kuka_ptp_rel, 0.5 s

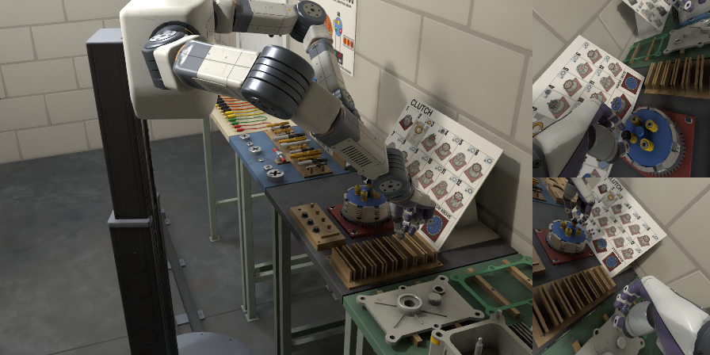R joints 103 51 -144 90 -39 13 129, 567 -296 1022, 1 0 -100, 71 70 1, 10, tips 15 34 124, 23 59 125, 6 59 126, -10 40 66, -21 39 59. L joints 80 27 -117 99 31 -48 84, 540 41 981, 0 0 -100, -93 36 0, 8, tips 15 -31 124, 15 -64 126, 7 -44 66, -10 -41 59, -22 -40 54. Torso joints 898. Base. Camera 291 -1412 1746, -2 89 -46, 100 1 -2

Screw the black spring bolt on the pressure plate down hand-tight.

R: PTP_REL {A1 -0.08, A2 -0.15, A3 -0.05, A4 -0.01, A5 0.00, A6 -0.16, A7 0.07}
L: PTP_REL {A1 -8.97, A2 -13.52, A3 12.34, A4 -12.30, A5 9.88, A6 -40.74, A7 39.03}
L: GRIP(11.3)
L: SET_middle({middle_x -0.9, middle_y 2.0, middle_z 3.5})
L: SET_ring({ring_x 0.1, ring_y 0.3, ring_z 3.4})
L: SET_little({little_x 0.0, little_y 0.1, little_z 3.2})
SET_torso({t1 1.0})
